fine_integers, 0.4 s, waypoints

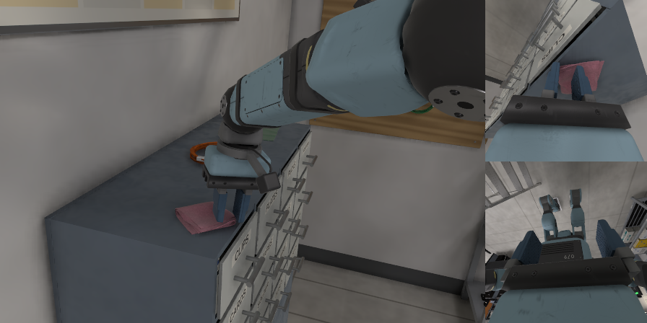R 419 -107 1362, 0 0 -100, 0 -100 0, 94. L 663 149 1127, 9 5 -99, 83 55 10, 24. Camera 464 733 1446, 28 -89 -35, -95 -32 6
41937,-10671,136215,-31412,7,1,9400,66323,14867,112656,14577,27207,1382,2362

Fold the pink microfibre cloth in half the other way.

41942,-10694,136201,-31412,8,4,9400,66349,14879,111442,14600,27191,1392,2362
